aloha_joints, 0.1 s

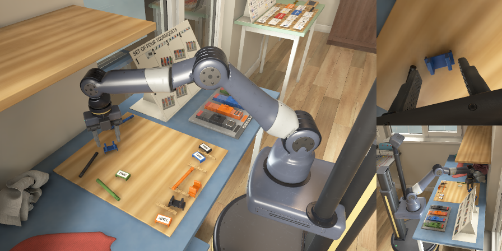R joints -19 58 37 0 85 -117, 654 201 56, 0 0 -100, -70 -71 0, 56. Torso joints 325. Base. Camera 138 769 698, 28 -73 -63, -93 -37 0
[-0.324, 1.013, 0.642, 0.004, 1.483, -2.038, 0.51, 0.325, 0.000, 0.000, 0.000]

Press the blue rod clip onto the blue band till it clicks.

[-0.324, 1.017, 0.636, 0.003, 1.489, -2.039, 0.51, 0.325, 0.000, 0.000, 0.000]
